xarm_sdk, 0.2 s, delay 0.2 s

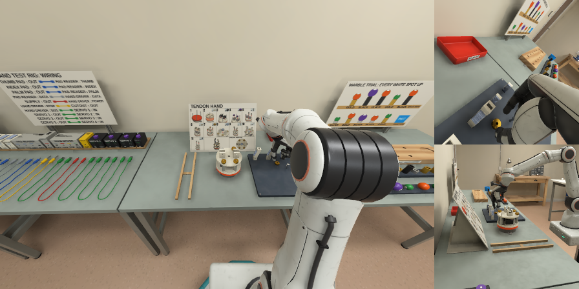R 626 -178 55, -1 1 -100, 30 -95 -1, 18, tips 21 39 177, 22 94 178, 9 62 105, -14 57 94, -30 56 84. Base. Camera 28 157 620, 78 1 -62, 1 -100 0
arm.set_servo_cartesian([626.4, -178.3, 54.6, -179.6, 0.3, 17.3])
arm.set_gripper_position(111)
arm.move_thumb(20.7, 38.7, 176.9)
arm.move_index(21.5, 94.1, 178.4)
arm.move_middle(8.9, 61.7, 105.3)
arm.move_ring(-13.7, 57.1, 93.6)
arm.move_little(-30.1, 55.8, 84.3)
base.move(0.0, 0.0, 0.0)

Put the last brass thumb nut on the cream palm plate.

arm.set_servo_cartesian([627.5, -177.7, 41.9, -180.1, -0.2, 17.1])
arm.move_thumb(20.8, 39.7, 176.4)
arm.move_index(21.3, 93.5, 178.3)
arm.move_middle(8.8, 61.9, 105.1)
arm.move_ring(-13.7, 56.9, 93.0)
arm.move_little(-30.5, 55.9, 84.0)
